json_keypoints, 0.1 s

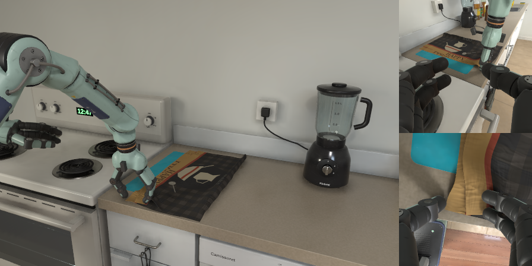R 666 -306 24, 15 -2 -99, 14 -99 4, 57, tips 0 -42 176, 15 35 178, -15 40 178. L 599 -31 202, 51 -82 -27, -85 -52 0, 50, tips 0 37 176, 15 -36 178, -15 -35 178. Camera -139 -862 569, 88 35 -32, 38 -93 1
{"right": {"points": [647.6, -304.2, 142.7, 660.4, -268.5, 22.6, 671.5, -344.4, 25.8], "thumb": [0.0, -42.0, 176.3], "index": [15.2, 34.7, 178.2], "middle": [-15.2, 40.1, 177.6]}, "left": {"points": [538.5, 67.4, 233.5, 569.4, -49.4, 201.4, 628.9, -12.8, 201.6], "thumb": [0.0, 37.0, 176.4], "index": [15.2, -35.7, 177.6], "middle": [-15.2, -35.1, 178.0]}}

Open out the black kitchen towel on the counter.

{"right": {"points": [646.9, -308.8, 142.3, 660.0, -268.3, 22.4, 670.6, -351.6, 24.9], "thumb": [0.0, -43.3, 176.4], "index": [15.2, 40.3, 178.2], "middle": [-15.2, 48.1, 177.6]}, "left": {"points": [538.7, 67.3, 233.3, 569.5, -49.5, 201.2, 629.1, -12.9, 201.4], "thumb": [0.0, 36.6, 176.5], "index": [15.2, -35.8, 177.5], "middle": [-15.2, -34.7, 177.8]}}
